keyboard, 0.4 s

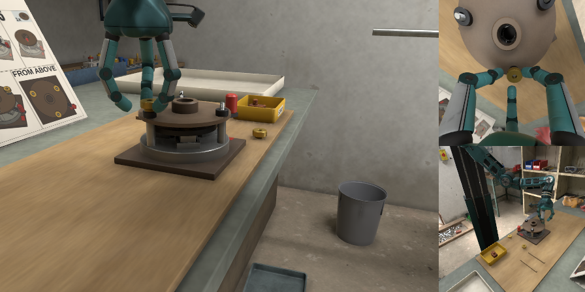R -113 122 545, 0 100 0, 1 0 -100, 37, tips 0 -26 152, 24 14 153, -22 13 153. Base. Camera 237, 1 34 94, 100 -2 0

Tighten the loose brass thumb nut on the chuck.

> d6 f1 s1 q42 x5 index 2 1 1
